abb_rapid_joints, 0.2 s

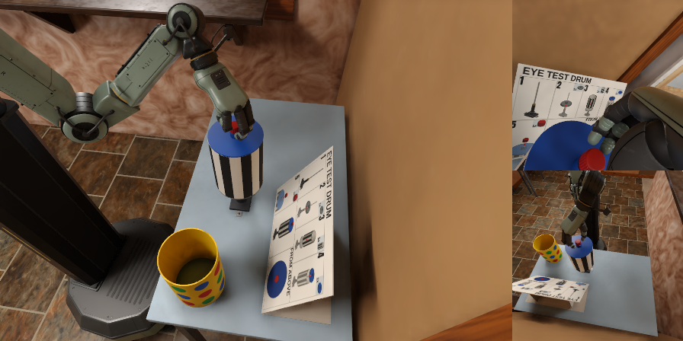R joints -37 16 113 -38 -111 52, 542 204 1131, 0 -1 -100, 81 -58 1, 41, tips 19 26 148, 31 86 150, 8 85 150, -13 48 78. Torso joints 842. Camera 760 -339 1715, -17 57 -80, 96 27 -1
MoveAbsJ [-36.7,15.7,113.2,-38.3,-111.1,52.5], vmax, fine, tool0;
g_MoveTo 40.7;
Set_thumb [19.5,26.1,148.5];
Set_index [30.9,86.2,150.3];
Set_middle [7.9,85.5,149.6];
Set_ring [-13.3,47.9,78.5];
Set_torso [841.8];

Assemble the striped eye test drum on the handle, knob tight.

MoveAbsJ [-35.4,14.1,115.8,-34.7,-107.9,46.3], vmax, fine, tool0;
g_MoveTo 39.8;
Set_thumb [19.3,26.7,148.5];
Set_index [30.9,86.1,150.3];
Set_middle [7.9,85.6,149.6];
Set_ring [-13.3,48.0,78.6];
